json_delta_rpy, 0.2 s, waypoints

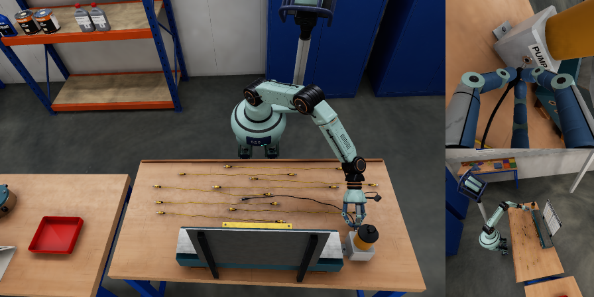R 638 399 67, 84 -1 -54, 26 -87 42, 9, tips 0 -13 145, 8 5 145, -12 8 146. Base. Camera 1204 -18 1310, -62 -11 -78, -6 99 -10

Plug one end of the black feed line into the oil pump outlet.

{"arm": {"position": {"x": 1.1, "y": 0.5, "z": 0.0}, "rotation": {"roll": 0.0, "pitch": 0.0, "yaw": 0.1}, "grip": 0.00, "thumb": {"thumb_x": 0.0, "thumb_y": 2.4, "thumb_z": -1.2}, "index": {"index_x": -0.2, "index_y": 0.0, "index_z": 0.0}, "middle": {"middle_x": 3.1, "middle_y": -3.8, "middle_z": -2.0}}, "base": {"forward": -0.2, "left": 0.0, "turn_left": 0.0}}
